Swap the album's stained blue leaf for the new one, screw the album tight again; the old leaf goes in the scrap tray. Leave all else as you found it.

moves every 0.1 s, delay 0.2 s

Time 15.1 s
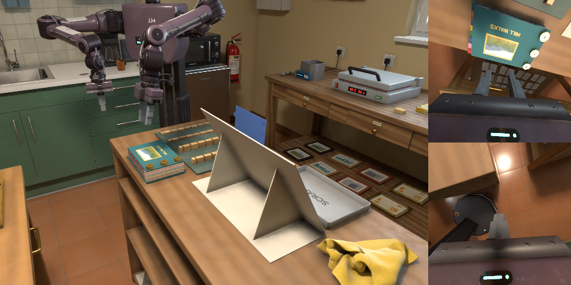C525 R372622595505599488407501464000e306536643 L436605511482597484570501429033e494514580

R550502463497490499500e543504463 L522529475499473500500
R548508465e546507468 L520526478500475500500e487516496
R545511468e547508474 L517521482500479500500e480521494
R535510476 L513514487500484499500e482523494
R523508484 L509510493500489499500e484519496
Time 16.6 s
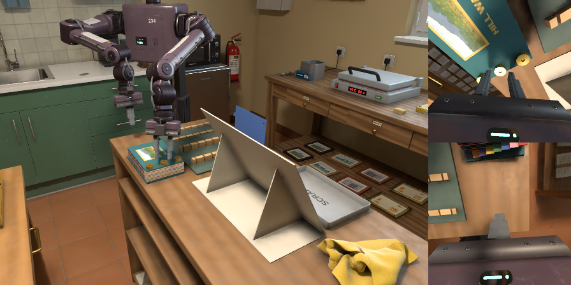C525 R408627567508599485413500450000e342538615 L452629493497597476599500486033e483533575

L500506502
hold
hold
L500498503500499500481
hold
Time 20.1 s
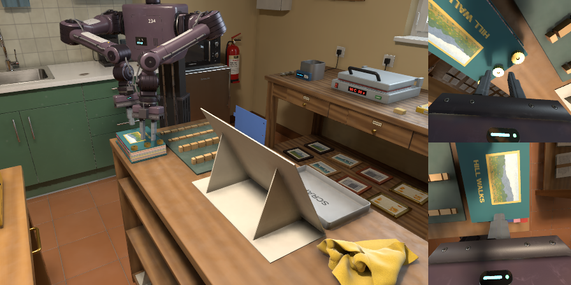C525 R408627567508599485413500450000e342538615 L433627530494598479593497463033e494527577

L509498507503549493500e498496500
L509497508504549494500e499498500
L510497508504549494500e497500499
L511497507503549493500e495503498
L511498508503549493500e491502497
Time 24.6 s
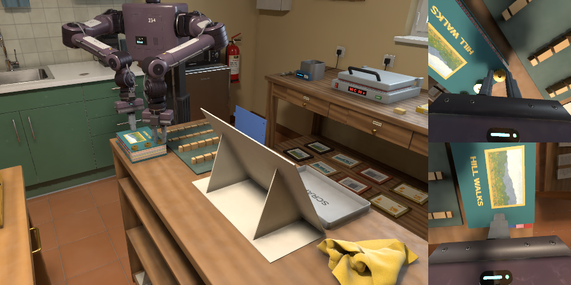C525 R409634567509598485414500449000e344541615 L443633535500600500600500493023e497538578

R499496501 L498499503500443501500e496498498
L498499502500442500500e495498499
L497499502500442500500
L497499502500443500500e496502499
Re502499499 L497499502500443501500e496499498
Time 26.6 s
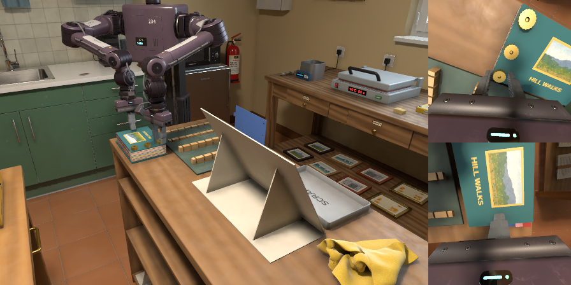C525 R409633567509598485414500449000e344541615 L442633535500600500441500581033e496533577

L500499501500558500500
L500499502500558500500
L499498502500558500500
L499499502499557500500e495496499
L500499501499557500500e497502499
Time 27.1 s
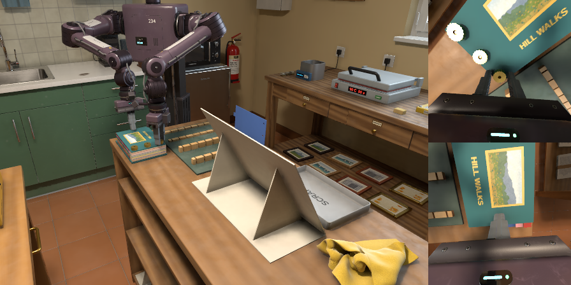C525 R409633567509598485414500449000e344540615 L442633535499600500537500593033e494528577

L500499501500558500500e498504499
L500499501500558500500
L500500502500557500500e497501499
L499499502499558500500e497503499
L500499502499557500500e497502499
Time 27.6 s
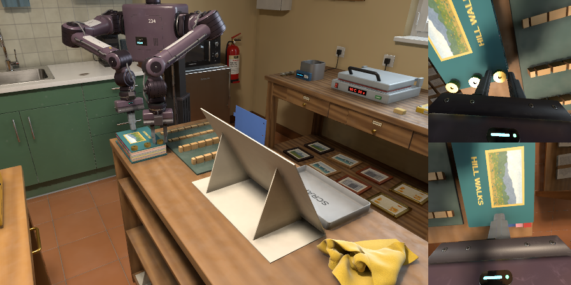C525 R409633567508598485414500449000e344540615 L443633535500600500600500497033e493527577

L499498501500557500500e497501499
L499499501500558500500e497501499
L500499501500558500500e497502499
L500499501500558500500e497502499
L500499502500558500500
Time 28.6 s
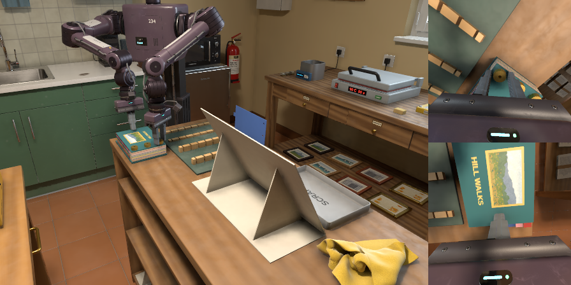C525 R409633567509598485414500449000e344540615 L442633535500600500438499422033e491522577

L500499501500446500500
L500499502500442500500
L500499502500442500500
L500499502500442500500
L500499502500442500500
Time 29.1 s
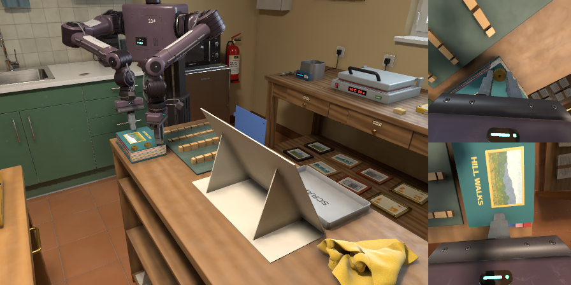C525 R409633566509598485414500449000e344540615 L442633535500600500506500400025e494529577

L500499503500443500500
L500499503500443500500
L500499503501442500500
L499499503501442500500
L499499503500442500500e498507500
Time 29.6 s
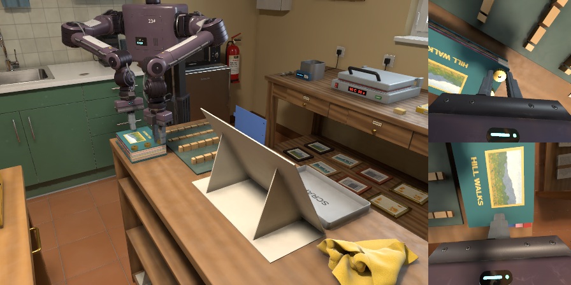C525 R409633566509598485414500449000e344540615 L442633535500600499587500451025e497534578

L499499503500443500500e496500499
L499499503500443500500
L498499503500442500500e496501499
L498499503500442500500
L498499502500443500500e495498499
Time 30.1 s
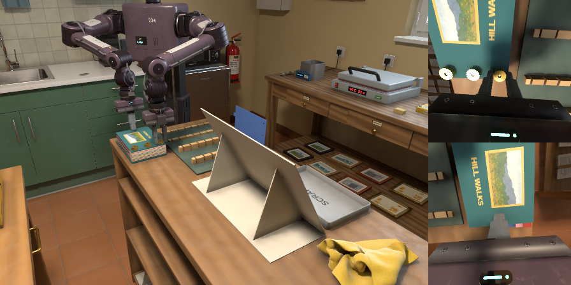C525 R409633567508598485414499449000e344540615 L443633535500600500575500566025e497537578

L498499502500443501500
L498499502500443501500e497500498
L498499502500442500500
L498499501500442500500e494500497
L498499501500442501500
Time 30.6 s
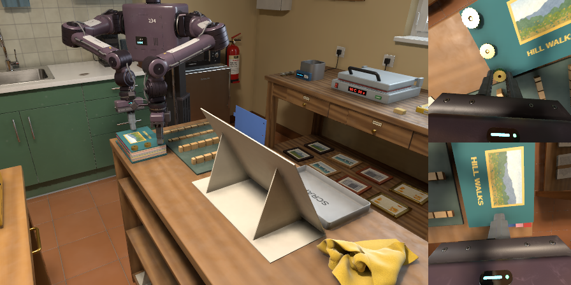C525 R409633567509598485414499449000e343541615 L443633535500600500474500597025e497538578

L498499501499443500500e496498499
L498499501500443500515
L498499501500442500508
L498499501499446500500e500509501
L499499501499467500500
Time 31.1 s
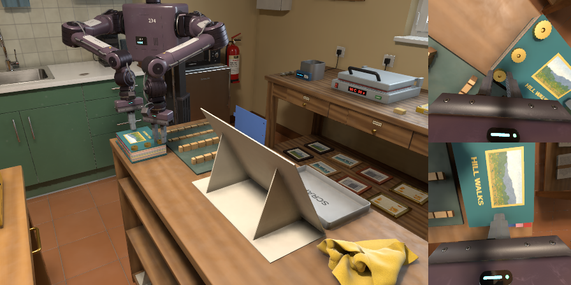C525 R409633567509598485414499449000e344540615 L443633536500600501402500520025e497539578

L500499501500488500500
hold
hold
hold
hold
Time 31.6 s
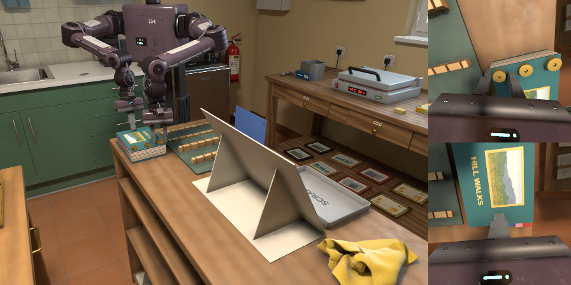C525 R409633567509598485414499449000e344541615 L442633535500600500402500479033e498540578

hold
hold
R499499503
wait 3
L499499501500525500500
L499499501500550500500e494492498
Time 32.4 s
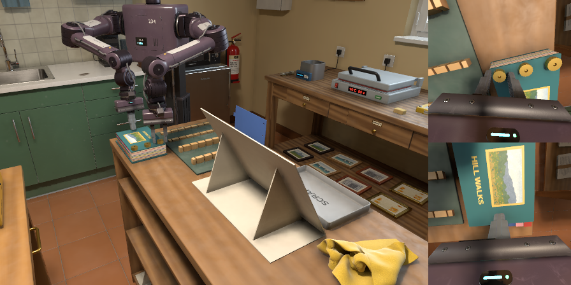C525 R409633567509598485414499449000e343541615 L442633535500600500402500479033e498540578

L500499502500557500500
L500499502500557500500
L500499502500558500500e493489497
L499498501499558500500
L499499502500558500500
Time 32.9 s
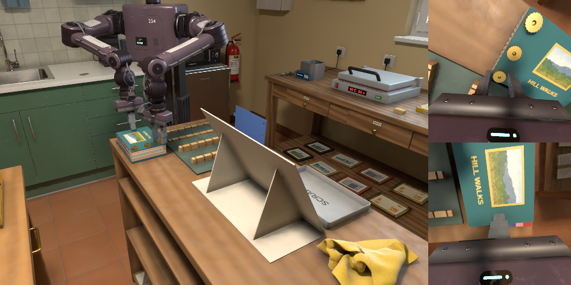C525 R409633567509598485414500449000e343540615 L443633535500600500433500574033e496535578

L500500502500558500500
L500499501500557500500e491487498
L500498502500557500500
L499498501499558500500
L500499502499558500500e494495499
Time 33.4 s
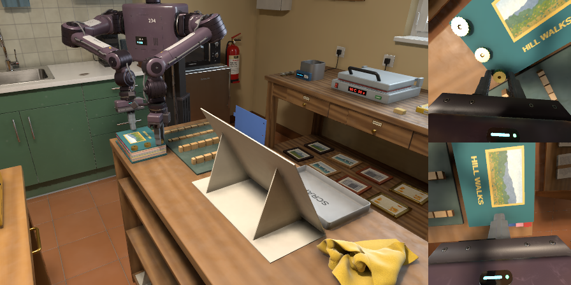C525 R409633567509598485414500449000e343540615 L442633535500600500537500593033e494528577

L499499502500557500500e496500499
L500499501500558500500e497502499
L500499501500558500500e497501499
L500499501500557500500e497501499
L499499502499557500500e497502499
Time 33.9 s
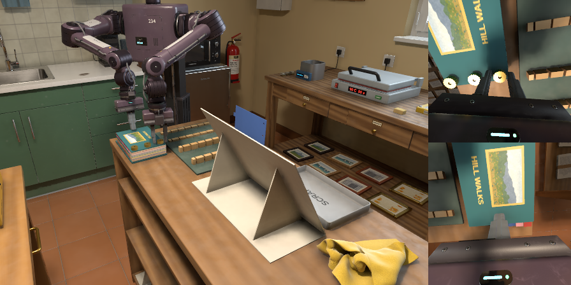C525 R409632567509598485414499449000e343540615 L443633535500600500600500508033e493527577

L499499502499558500500e497503499
L499499502500558500500
L500499501500557500500e497501499
L499498501500557500500e498504499
L500499502500558500500e497502499
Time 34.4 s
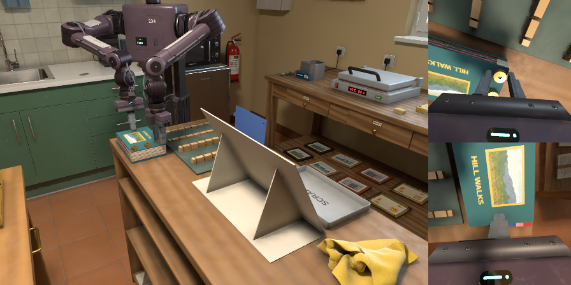C525 R409632567509598485414500449000e343540615 L442633535500600500551500414033e493526577

L500499501500558500500e497501499
L500499501500557500487
L499499502500558500500
L499499502499550500500
L500499501499508500500
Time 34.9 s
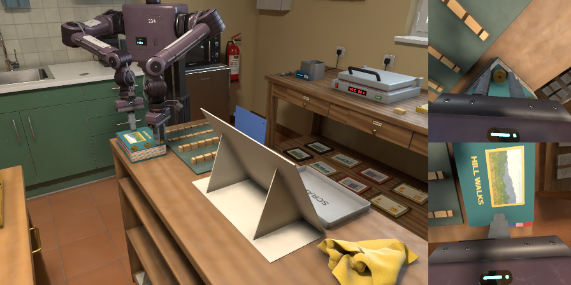C525 R409633567508598485414499449000e343540615 L442633535500600500455500411033e493526577

L500499502500465500500
L500499501500446500500
L500499502500442500500
L500499502500442500500
L500499502500442500500
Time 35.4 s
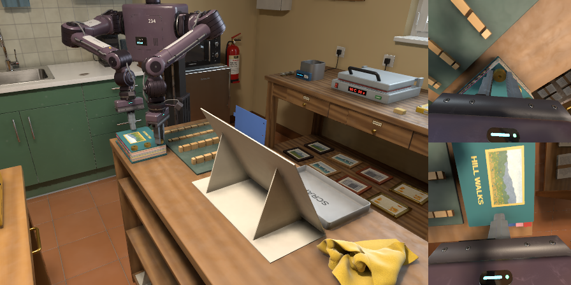C525 R409633567509598485414500449000e343540615 L442633535500600500494500400025e494528577

L500499502500442500500
L500499502500442500500
L499499502500442500500
L499499502500442500500
L499499502500443500500
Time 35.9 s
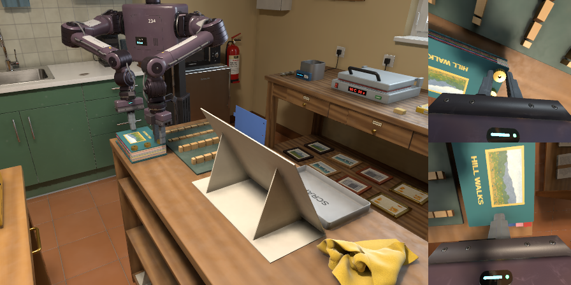C525 R409633567509598485414500449000e343540615 L442632535500600500581500442025e496534577

L499499503500443500500e496502498
L499499503500442500500
L499499503500442500500e496498499
L499499502500442501500
L499499502500442500500e495500498
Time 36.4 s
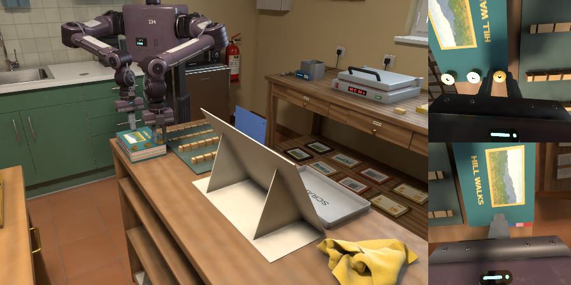C525 R409632567509598485414500449000e343540615 L443632535500600500582500557025e497537578

L499499502500443500500
R499498501 L499499502500443500500e496500498
L499499502500442500500
L499499502500442500500e496498499
L499499502500442500500
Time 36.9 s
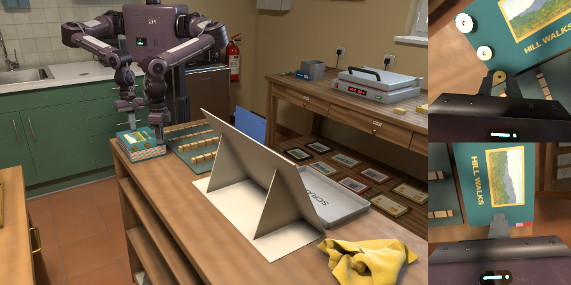C525 R409632567508598485414499449000e343541615 L443632535500600500486500599025e497538578

L499499502500442500500e496501498
L499499502500442500500e497502499
L499499501500442500514e496498499
L499499501500442500508
L499499501500451500500
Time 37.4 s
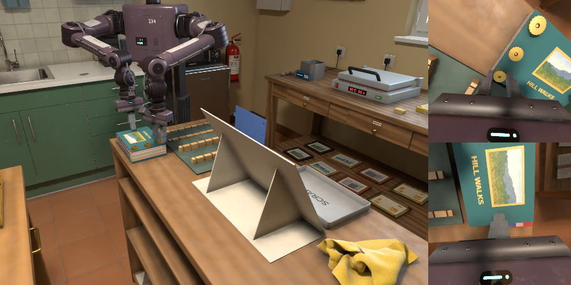C525 R409632567509598485414500449000e343540615 L443632535500600500409500541025e497537578

L499499501500491500500e497500500
L499499501499535500500
L499499501499555500500
L500499502500558500500e494491498
L500498502500558500500
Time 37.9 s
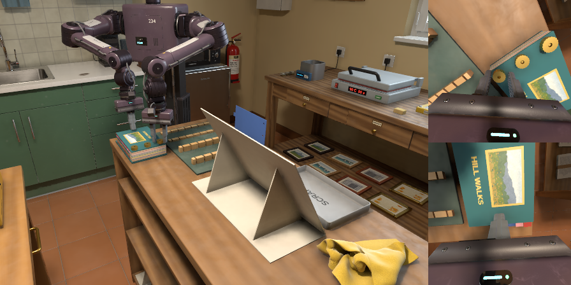C525 R409632567509598485414500449000e343540615 L442632535500600500404500527033e497537578

L500499502500558500500
L500499502500558500500e491489498
L499499501500557500500
L499499501499557500500
L500499502499558500500
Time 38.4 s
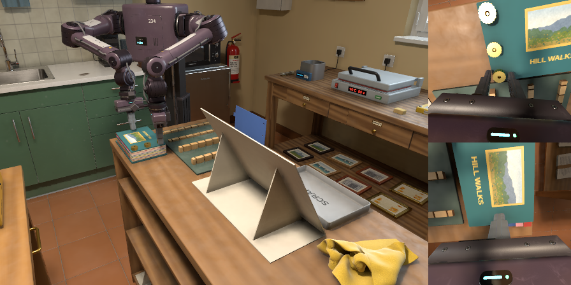C525 R409632567508598485414499449000e343540615 L442632535500600500482500598033e495531577

L500498502500558500500
L500498501500557500500e495498499
L500499501499558500500
L500499501499558500500e497501499
L499499501500557500500e496506498
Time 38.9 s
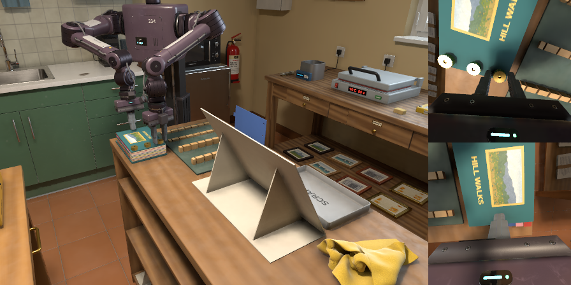C525 R409632567509598485414499449000e343540615 L442632535499600500580500560033e493526577

L500500502500557499500
L499499502499558500500e496502499
L499499502500558500500e497505499
L500499502500558500500e497503499
L500498501500558500500e497501499
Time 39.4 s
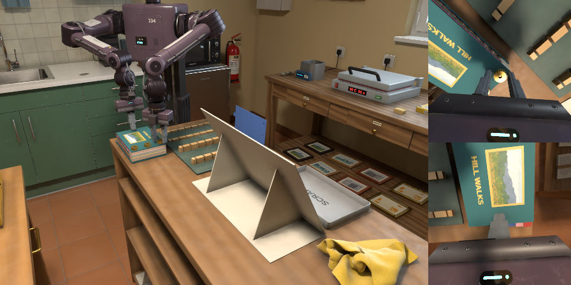C525 R409632567509598485414500449000e343540615 L442633535500600500583500444033e493527577

L500499501500558500500
L499499502500557500500e497502499
L499499502500557500500e498504499
L500500501500558500487e497502499
L500499501500558500500
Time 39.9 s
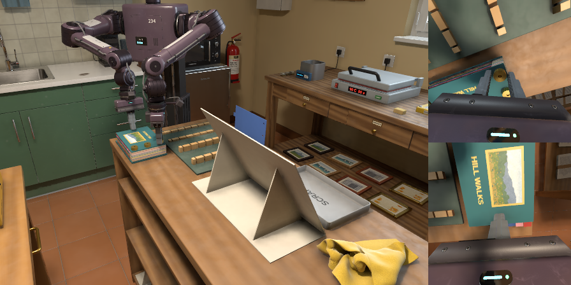C525 R409632567509598485414500449000e343540615 L442632535500600500487500401033e493527577

L500498502500554500500
L499498501500533500500
L499499502500511500500
hold
hold
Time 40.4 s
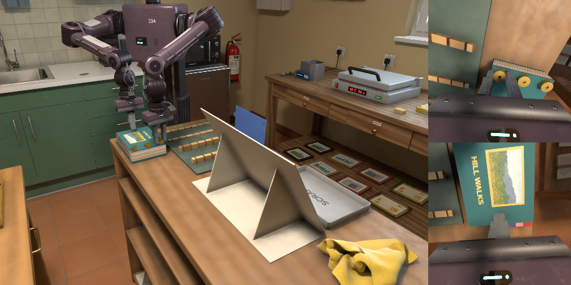C525 R409632567509598485414500449000e343540615 L442632535500600500423500436024e492524577

hold
hold
L500499501500475500500
L499499501500450500500
L500499502500443500500
L500499502500443500500
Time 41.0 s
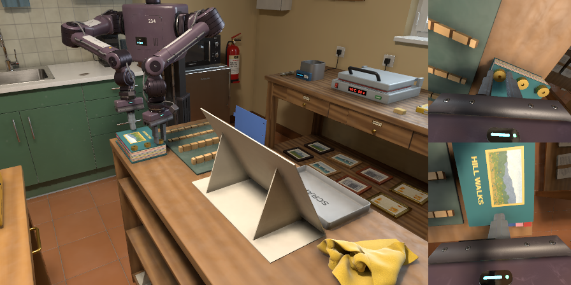C525 R409632567509598485414500449000e343540615 L442632535500600500443500418024e492525577

L500499502500442500500
L499499502500442500500
L499499502500443500500
L499499502500443500500e499509499
L499499502500442500500
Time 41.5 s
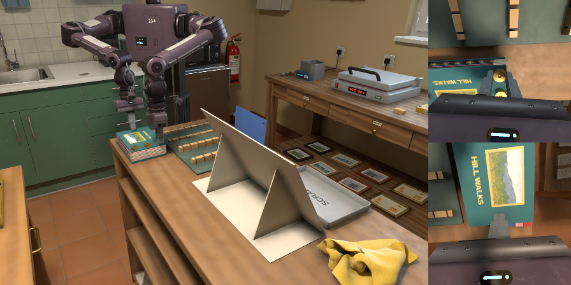C525 R409632567509598485414500449000e343540615 L442632535500600500558500418024e496533578

L499499502500442500500
L499499502500443500500e498506500
L499499502500442500500e496503498
L499499502500442500500e496500499
L499499502500443500500e496502498
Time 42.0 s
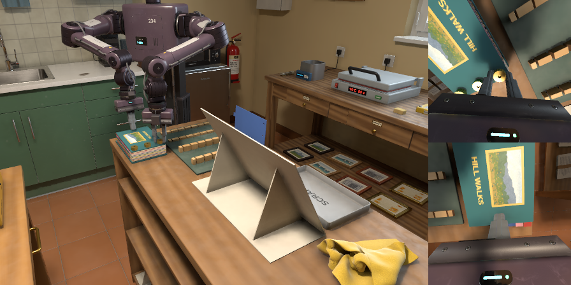C525 R409632567508598485414499449000e343540615 L443632535500600500599500516024e497537578

L499499502500442500500e496500499
L499499502500442500500e496500499
L499499502500442500500e496500499
L499499502500442500500e496503498
L499499502500443500500e496503498
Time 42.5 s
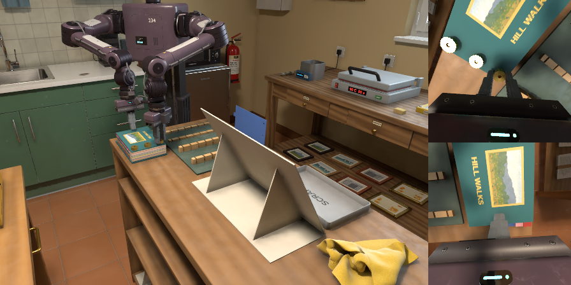C525 R409632567509598485414499449000e343540615 L443632535500600500540500592024e497536578

L499499502500443500500e496500499
L499499502500442500500e496500499
L499499502500442500500e496500499
L499499502500442500500e497500500
L499499502500443500514e496501498
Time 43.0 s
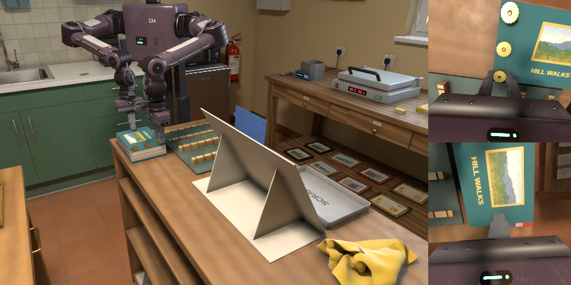C525 R409632567508598485414499449000e343540615 L443632535500600500435500576024e497536578

L499499501500443500509
L499499501500450500500
L499499501500491500500
L499499501500536500500e496493498
Re502499500 L500499501499554501500
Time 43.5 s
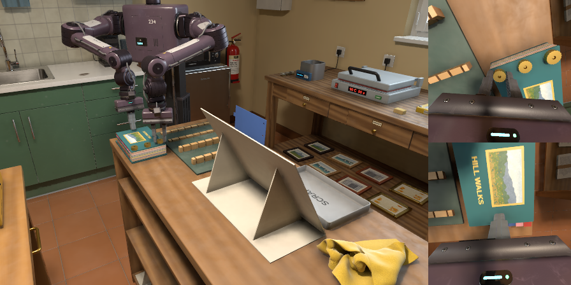C525 R409632567508598485414499449000e343541615 L442632535500600500400500491032e497539578

L500498502500557500500
L500498502500558500500
L500501502500558500500
L500499501499558500500
L499499501500558500500
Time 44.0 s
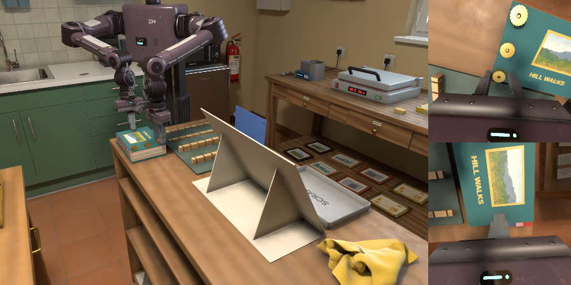C525 R409632567509598485414500449000e343540615 L442632535500600500441500581033e496533577

L499499502500557500500e491489498
L499499502499557500500
L500499502499558500500
L500499501500558500500e496499499
L500498501500558500500e498504499
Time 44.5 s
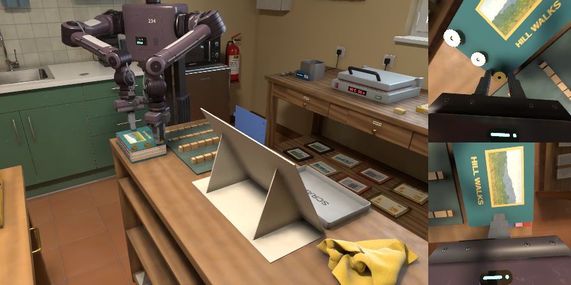C525 R409632567509598485414499449000e343540615 L442632535500600500547500588033e494527577

L500499501500557500500e498504499
L500499501499557500500
L499499502499558500500e496500499
L499498502500558500500e497503499
L500499502500557499500e497502499
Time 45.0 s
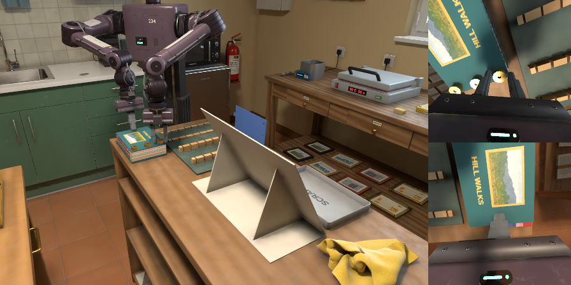C525 R409632567509598485414500449000e343540615 L443632535500600500600500497033e493526577

L500499501499558500500e497501499
L499499501500558500500e496499499
L500499502500558500500e497501499
L499499501500557500500e498503499
L500500502500557500500e496501499
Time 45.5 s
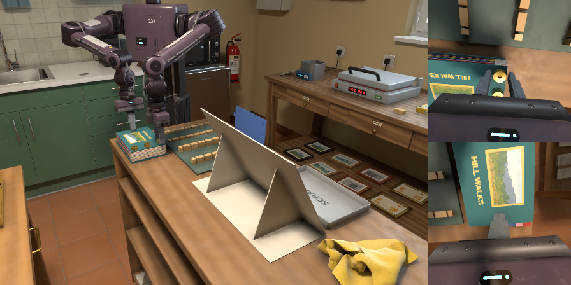C525 R409632567509598485414500449000e343540615 L442632535500600500531500405033e493526577

L499499502500558500487
L499498501500558500500
L499499501500550500500
L500499502500508500500
L500499502499464500500
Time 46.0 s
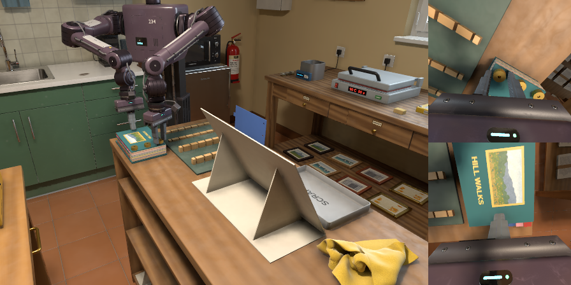C525 R409632567509598485414500449000e343540615 L442632535500600500438500422026e492523577

L500499502500446500500
L500499502500442500500
L500499502500442500500
L499499502500442500500
L499499502500442500500
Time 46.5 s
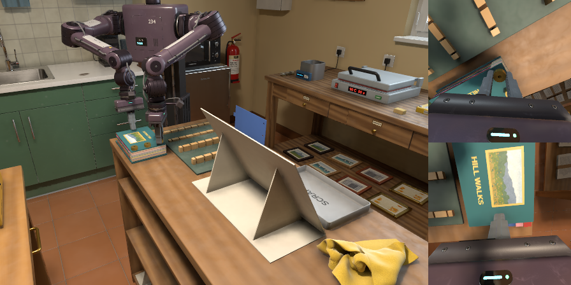C525 R409632567509598485414500449000e343540615 L442632535500600500506500400024e494527577

L499499502500442500500
L499499502500442500500e499511500
L499499502500443500500
L499499502500443500500
L499499502500442500500e498507500
